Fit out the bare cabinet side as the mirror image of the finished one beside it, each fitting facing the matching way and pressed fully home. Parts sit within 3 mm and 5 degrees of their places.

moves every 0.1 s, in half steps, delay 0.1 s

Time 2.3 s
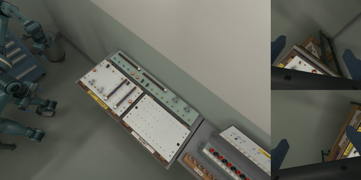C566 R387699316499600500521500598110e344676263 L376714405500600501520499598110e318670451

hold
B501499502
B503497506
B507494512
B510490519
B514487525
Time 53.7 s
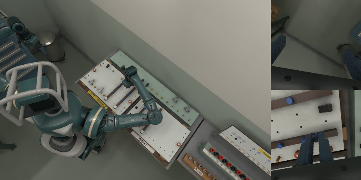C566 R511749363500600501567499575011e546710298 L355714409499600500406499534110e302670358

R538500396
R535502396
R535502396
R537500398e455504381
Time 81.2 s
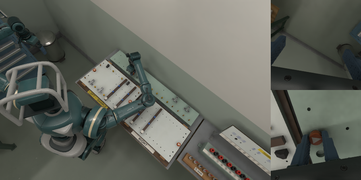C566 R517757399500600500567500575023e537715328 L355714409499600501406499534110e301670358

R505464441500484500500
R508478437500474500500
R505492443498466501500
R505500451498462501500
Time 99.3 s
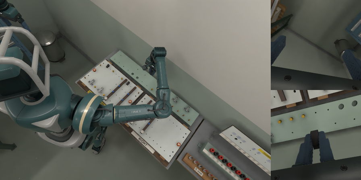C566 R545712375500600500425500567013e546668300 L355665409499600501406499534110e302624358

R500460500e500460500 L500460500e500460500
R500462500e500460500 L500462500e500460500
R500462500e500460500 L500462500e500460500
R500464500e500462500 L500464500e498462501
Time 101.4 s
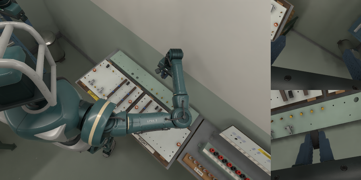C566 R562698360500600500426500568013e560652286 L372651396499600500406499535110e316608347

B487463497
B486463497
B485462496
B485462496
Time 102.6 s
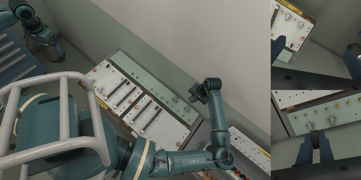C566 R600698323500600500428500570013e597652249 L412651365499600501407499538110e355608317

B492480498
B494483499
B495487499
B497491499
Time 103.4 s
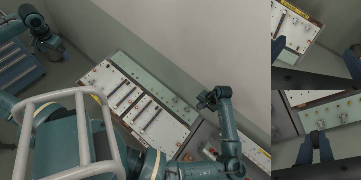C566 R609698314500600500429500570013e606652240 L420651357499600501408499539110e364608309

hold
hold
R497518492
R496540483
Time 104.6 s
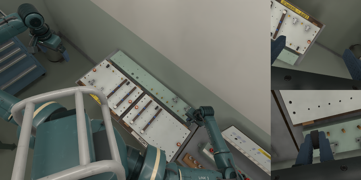C566 R605735299500600500426500567013e605658228 L420651357499600501408499539110e364608309

R494586466502498499500
R494578473
R496558483
R498538494
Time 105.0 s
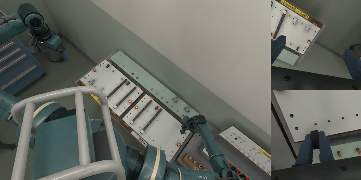C566 R604753292500600500425500567013e604662226 L420651357499600501408499539110e364608309

R500518500
hold
R500500500
hold
R500502500
R497512499
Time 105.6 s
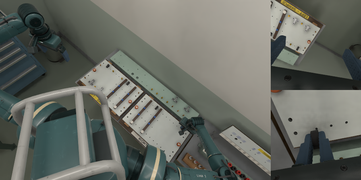C566 R604756292500600500426500567013e604664227 L420651357499600501408499539110e364608309

R494522499
R494522499
R499516498
R500512500
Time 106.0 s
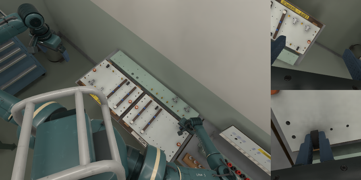C566 R603760292500600500425500567013e604665228 L420651358499600501408499539110e364608309

R500512500
R500510500e501498509
R500510500
R500510500
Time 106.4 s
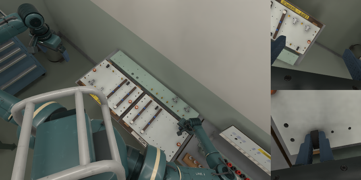C566 R603762292500600500425500567013e604666229 L420651358499600501408499539110e364608309

R500508500
R500508500
hold
hold
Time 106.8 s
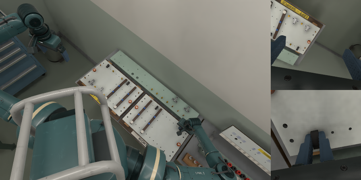C566 R603763292500600500426500567013e604666230 L420651357499600501408499539110e364608309

R502502499
R502498499
hold
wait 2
R500498500500498500514
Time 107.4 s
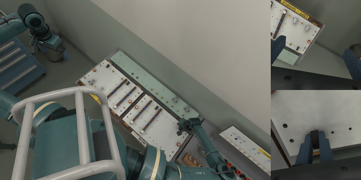C566 R603763292500600500426500567013e604666229 L420651358499600501408499539110e364608309

R500498500500500500508
R500498500
hold
R500490500
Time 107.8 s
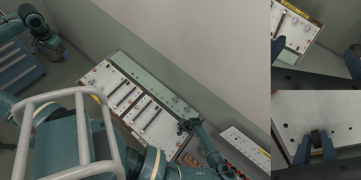C566 R603763292500600500426500567021e604666229 L420651357499600501408499539110e364608309

R500472500
R506458515500500500505
R514456541
R524466566502500499500
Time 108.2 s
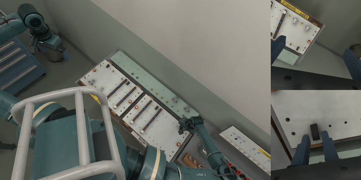C566 R604756294500600500426500567026e604664228 L420651357499600501408499539110e364608309

R530486583
R534498593502500496500
R536502592
R540502584503500498500
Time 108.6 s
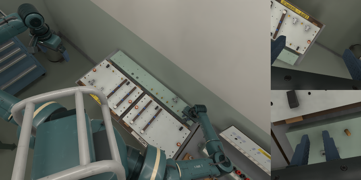C566 R611753313501600501425500567026e604668241 L420651358499600501408499539110e364608309

R541500574
R536500556
R526500538
R517500522
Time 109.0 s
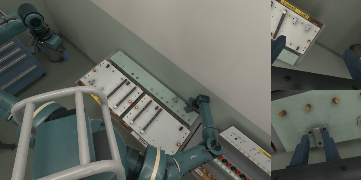C566 R619754328502600502425500567026e599672259 L420651358499600501408499539110e364608309

hold
R501500502
hold
hold
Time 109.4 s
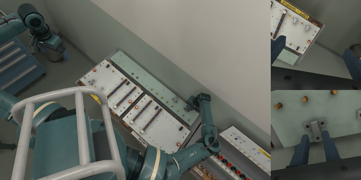C566 R620753329502600503425500567026e598672260 L420651357499600501408499539110e364608309

hold
hold
R499502498
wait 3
R499508498
R496516498
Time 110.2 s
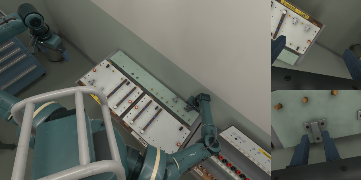C566 R620754329502600503425500567026e598672260 L420651357499600501408499539110e364608309

R497520499
R498520501
R498518501
R500512500
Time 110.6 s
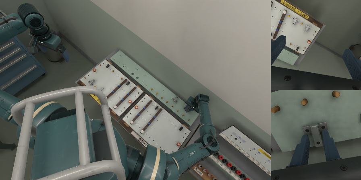C566 R619758328502600503425500567026e597674261 L420651357499600501408499539110e364608309

R500506500
hold
hold
R500500500500500500474
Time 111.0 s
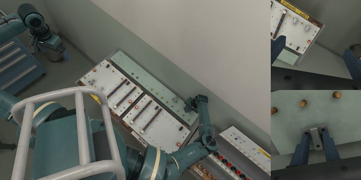C566 R619759328502600503425500567026e597675261 L420651357499600501408499539110e364608309

hold
hold
hold
hold
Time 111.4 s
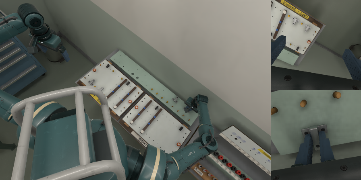C566 R619759328502600503425500567014e597675261 L420651357499600501408499539110e364608309

hold
R499476498
R495456493
R476456465
R452472433
R439488414
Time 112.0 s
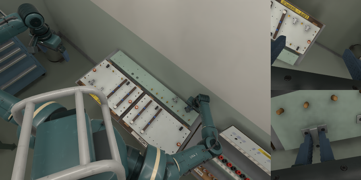C566 R617752326502600503425500567014e600671255 L420651358499600501408499539110e364608309

R434496410
R434502410
R434502410
R434504410
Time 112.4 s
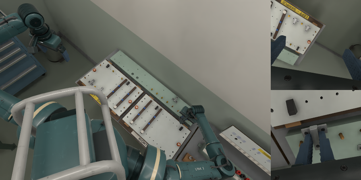C566 R603750307502600503425500567014e604666236 L420651357499600501408499539110e364608309

R434502410500500500500
R434502410
R434502410
R434502410
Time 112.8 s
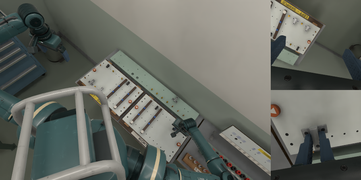C566 R589751287503600503426500567014e604660221 L420651357499600501408499539110e364608309

R435502411
R438504416
R446508428
R467518455
